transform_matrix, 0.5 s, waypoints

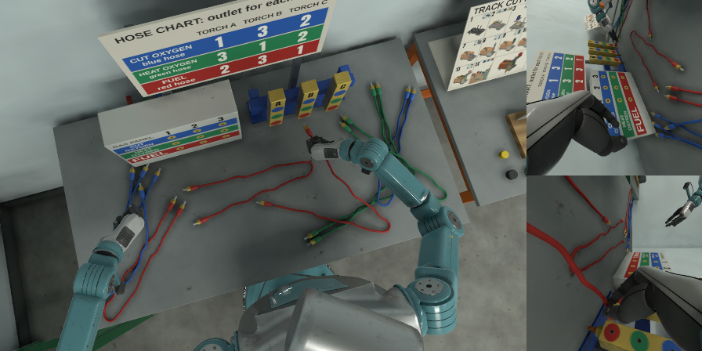R 551 -164 85, 68 3 -73, -4 100 1, 0, tips 15 38 125, 18 54 126, 6 45 62. L 445 403 254, 56 30 -77, -47 88 0, 9, tips 15 -30 124, 15 -64 125, 6 -44 74. Base. Camera 264 85 1274, 18 -5 -98, -26 -96 0
right matrix: -0.730 -0.045 0.682 0.551 -0.029 0.999 0.035 -0.164 -0.683 0.006 -0.730 0.085; gripper: 0.000; thumb: 0.015 0.038 0.125; index: 0.018 0.054 0.126; middle: 0.006 0.045 0.062
left matrix: -0.678 -0.472 0.563 0.445 -0.365 0.881 0.300 0.403 -0.638 -0.002 -0.770 0.254; gripper: 0.009; thumb: 0.015 -0.030 0.124; index: 0.015 -0.064 0.125; middle: 0.006 -0.044 0.074
base: 0.000 0.000 0.000

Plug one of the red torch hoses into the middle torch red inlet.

right matrix: -0.730 -0.017 0.683 0.563 -0.014 1.000 0.010 -0.163 -0.683 -0.002 -0.730 0.082; thumb: 0.019 0.071 0.109; index: 0.023 0.019 0.107; middle: 0.006 0.045 0.063
left matrix: -0.676 -0.476 0.562 0.445 -0.368 0.879 0.302 0.403 -0.638 -0.003 -0.770 0.254
